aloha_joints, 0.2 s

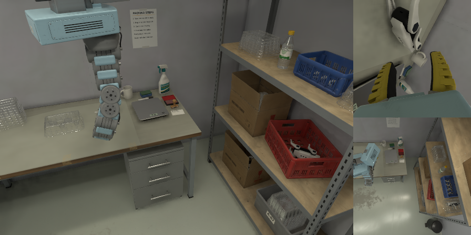R joints -71 -6 -11 32 -12 -16 37, 261 454 127, 34 76 -55, -44 65 62, 73. Torso joints 359. Base. Camera -246 -1066 1043, 48 67 -56, 81 -58 0
[-1.239, -0.113, -0.199, 0.552, -0.213, -0.284, 0.640, 0.79, 0.359, 0.000, 0.000, 0.000]

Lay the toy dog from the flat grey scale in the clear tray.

[-1.352, -0.090, -0.254, 0.553, -0.496, -0.318, 0.642, 0.79, 0.359, 0.000, 0.000, 0.000]
